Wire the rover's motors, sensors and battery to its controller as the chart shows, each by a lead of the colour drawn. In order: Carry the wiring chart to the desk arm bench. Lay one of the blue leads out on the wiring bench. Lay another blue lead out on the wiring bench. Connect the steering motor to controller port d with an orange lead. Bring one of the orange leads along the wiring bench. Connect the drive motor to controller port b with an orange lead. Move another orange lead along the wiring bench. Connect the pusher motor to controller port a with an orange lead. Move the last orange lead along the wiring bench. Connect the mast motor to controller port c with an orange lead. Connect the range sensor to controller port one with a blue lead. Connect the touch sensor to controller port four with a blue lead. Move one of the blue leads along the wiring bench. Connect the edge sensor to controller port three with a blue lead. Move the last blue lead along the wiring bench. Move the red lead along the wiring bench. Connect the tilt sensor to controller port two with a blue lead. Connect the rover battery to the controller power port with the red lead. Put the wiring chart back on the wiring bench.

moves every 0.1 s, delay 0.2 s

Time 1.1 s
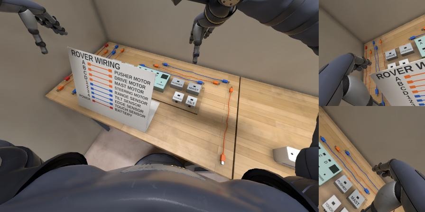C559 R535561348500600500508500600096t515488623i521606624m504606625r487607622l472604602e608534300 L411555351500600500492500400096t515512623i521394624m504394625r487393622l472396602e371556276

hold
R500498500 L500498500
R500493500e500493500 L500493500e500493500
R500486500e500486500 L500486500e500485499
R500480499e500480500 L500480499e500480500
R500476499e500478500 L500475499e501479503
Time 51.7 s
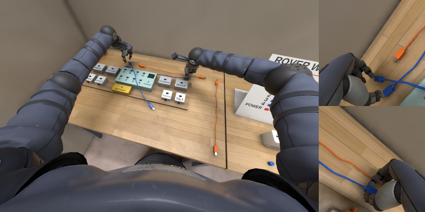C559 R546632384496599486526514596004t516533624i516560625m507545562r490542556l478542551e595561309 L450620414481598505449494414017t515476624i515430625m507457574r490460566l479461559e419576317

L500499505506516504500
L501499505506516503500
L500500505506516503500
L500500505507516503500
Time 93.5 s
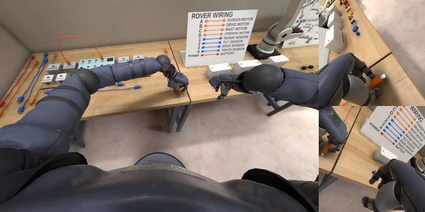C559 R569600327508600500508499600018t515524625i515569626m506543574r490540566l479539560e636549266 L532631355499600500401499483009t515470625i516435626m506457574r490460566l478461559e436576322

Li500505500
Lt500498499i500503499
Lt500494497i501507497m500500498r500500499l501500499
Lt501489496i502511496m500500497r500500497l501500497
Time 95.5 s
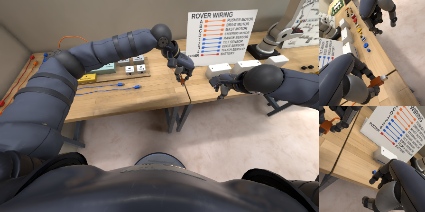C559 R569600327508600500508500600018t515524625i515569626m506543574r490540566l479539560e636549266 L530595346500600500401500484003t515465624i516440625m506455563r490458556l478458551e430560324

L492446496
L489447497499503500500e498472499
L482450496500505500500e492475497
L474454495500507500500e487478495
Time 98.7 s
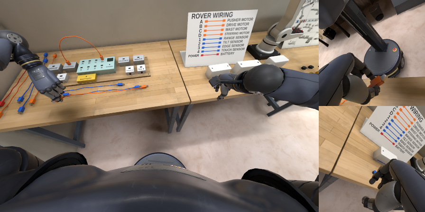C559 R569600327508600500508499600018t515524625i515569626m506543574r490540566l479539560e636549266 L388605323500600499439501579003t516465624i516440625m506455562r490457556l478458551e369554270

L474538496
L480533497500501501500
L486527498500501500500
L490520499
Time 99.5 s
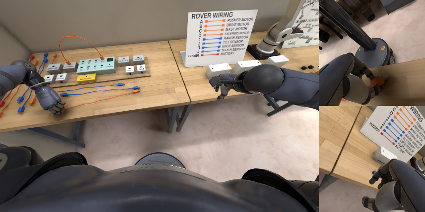C559 R569600327508600500508499600018t515524625i515569626m506543574r490540566l479539560e636549266 L372630321500600499443501582003t516465624i516440625m506455562r490457556l478458551e370559271

L493492499
L485485498
L478489496
L476498495
L482508497
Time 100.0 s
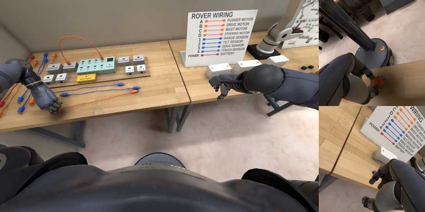C559 R569600327508600500508500600018t515524625i515569626m506543574r490540566l479539560e636549266 L369627321500600500443500582003t516465624i516440625m506455562r490457556l478458551e369558270

L490513499
L496510499
L499503499500500501500
hold
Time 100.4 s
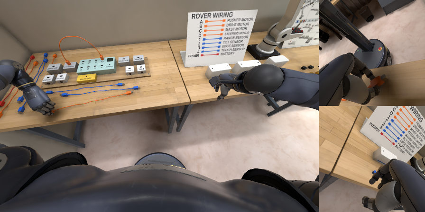C559 R569600327508600500508499600018t515524625i515569626m506543574r490540566l479539560e636549266 L361629320500600500443501582003t516465624i516440625m506455562r490457556l478458551e370559271

hold
Lt501488496i501512496
Lt500496499i500504499
Lt500501500i500499500
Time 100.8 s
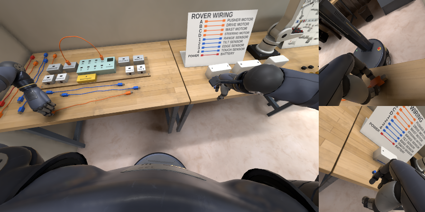C559 R569600327508600500508499600018t515524625i515569626m506543574r490540566l479539560e636549266 L361630319500600499443500582003t516465624i516440625m506455562r490457556l478458551e370560271

Lt500502500i500498500
Lt500503500i500497500
Lt500504500i500496500
Lt500504500m500501505r500501502l500502503
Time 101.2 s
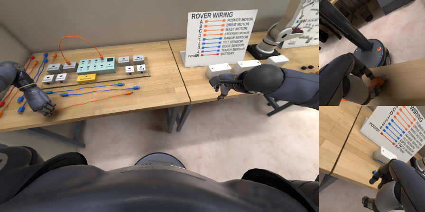C559 R569600327508600500508499600018t515524625i515569626m506543574r490540566l479539560e636549266 L361630319499600499443500582006t516468624i516438625m506455562r490457556l478458551e370560271

Lt500503500m500501504r500502506l500501503
Lm500501508r500501504l501502506
Lt499501500i499499500m500500506l501500504
Lr500500502l500500503
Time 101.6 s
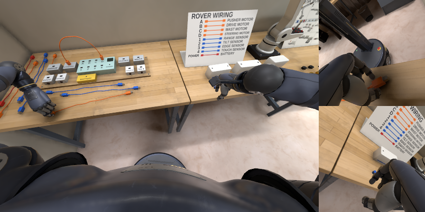C559 R569600327508600500508499600018t515524625i515569626m506543574r490540566l479539560e636549266 L361630319499600499443500582012t516472624i516434625m506456566r490459559l478459553e370560271

Lm500500502l500500502
Lt500501500m500500502r500500502
R500500502 L501499500t500503500i500498500m500500502r500500502
R502500515 L501493500r500500502l501500501
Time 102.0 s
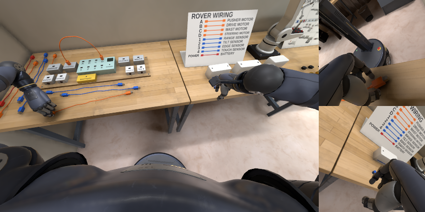C559 R569600327508600500508499600018t515524625i515569626m506543574r490540566l479539560e636549266 L361630319499600499443500582013t515473624i515433625m506457572r490459563l478460558e370560271

R504501526500500501500 L503485501500499500500m500499501r500500502
R503501517500500502500 L510474502500494500500l500501501
R502501502500500503500 L518466503500488500500m500500501r500501501l500501501
R501501493500500503500 L529465504500482500500r500501501
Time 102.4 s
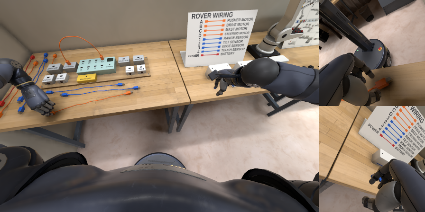C559 R570600334508600500508500600018t515524625i515569626m506543574r490540566l479539560e635550268 L362625320499600499442500581017t515475624i515431626m506456574r490459565l479460559e370559270

R501501492501500504500 L539470505500476500500
R501501495501500503500 L544478507500472499500
R501501498500500503500 L547484508500470499500
R501501499 L548489508500470499500
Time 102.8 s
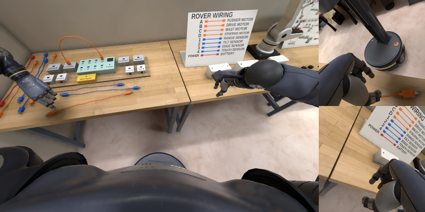C559 R570601332502600500508500600018t515524625i515569626m506543574r490540566l479539560e636550265 L376611322499600500420499560017t515475624i515430626m506457574r490460566l478461560e367554265

R501501499500500502500 L548492507500470499500
R501501499500500502500 L547494507500470499500
R501501500500500502500 L547495508500469499500
R501501500501500502500 L548495509500469499500
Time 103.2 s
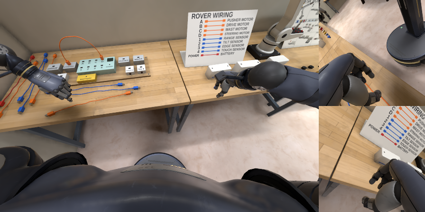C559 R570601331499600500508500600018t515524625i515569626m506543574r490540566l479539560e637550263 L396607325499600499402499520017t515475624i515430626m506457574r490460566l478461560e366551258

R501501500 L548496509500470499500
R501501500500500501500 L547497510500470498500
R501501500500500502500 L547498511500470498500
R500500501 L547498513500470499500
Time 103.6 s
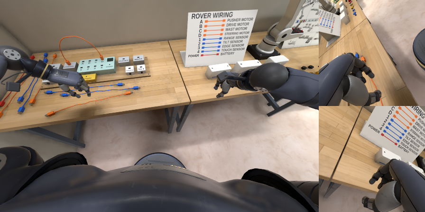C559 R570602331497600501508500600018t515524625i515569626m506543574r490540566l479539560e638551261 L417604329500600497403499475017t515475624i515430626m506457574r490460566l478461560e365549254

R501500501500500501500 L547498514500470499500
R501501502500500501500 L547498515500470499500e505510528
R501501502500500502500 L547498515500471498500e509511536
L547498513500471498500e513513542
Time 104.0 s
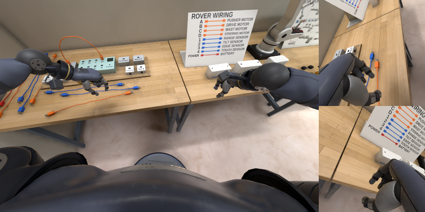C559 R571602332495600501508500600018t515524625i515569626m506543574r490540566l479539560e638551260 L437604334502600497424500435017t515475624i515430626m506457574r490460566l478461560e366551259

R501501499500500501500 L547498510499471499500
R500500497500500501500 L546498505499471499500
R499501494500500501500 L544499499500472499500
R499500494500500501500 L538499496500475499500
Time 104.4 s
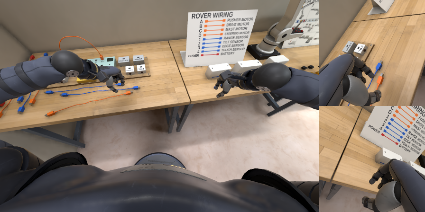C559 R571602332493600501508500600018t515524625i515569626m506543574r490540566l479539560e638551259 L458603339506600497458499409017t515475624i515430626m506457574r490460566l478461560e372557277

R500500495 L530498495500480499500
R500500497 L517499497500488499500
L506500499
hold
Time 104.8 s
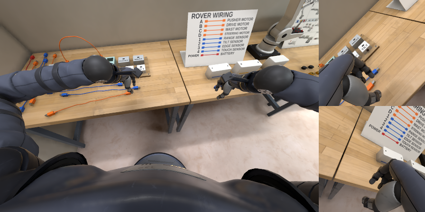C559 R571603330492600501508500600018t515524625i515569626m506543574r490540566l479539560e639551257 L472602337508600499490500400017t515475624i515430626m506457574r490460566l478461560e385564297

hold
hold
B500500504
B500500511
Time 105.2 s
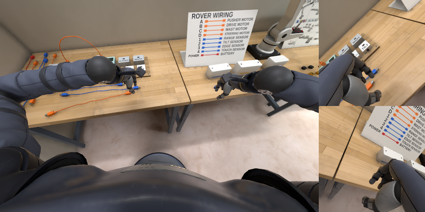C559 R571602330492600501508500600018t515524625i515569626m506543574r490540566l479539560e639551257 L473602338508600499492500400017t515475624i515430626m506457574r490460566l478461560e387564299

B500500520
B500500528
R499500500 L499500499 B500500536
R499500500 B500500544
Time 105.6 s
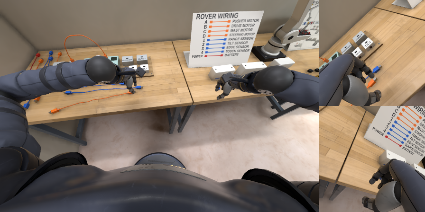C559 R571602330492600501508500600018t515524625i515569626m506543574r490540566l479539560e639551257 L473602337508600499492500400017t515475624i515430626m506457574r490460566l478461560e387564299

B500500551
L499500500 B500500557
R499500500 B500500563
B500500568
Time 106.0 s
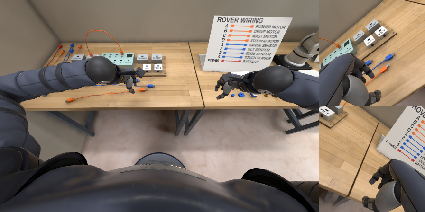C559 R570603330492600501508500600018t515524625i515569626m506543574r490540566l479539560e640551254 L473602337508600499492500400017t515475624i515430626m506457574r490460566l478461560e389564301

B500500572
L499500500 B500500576
B500500579
B500500581
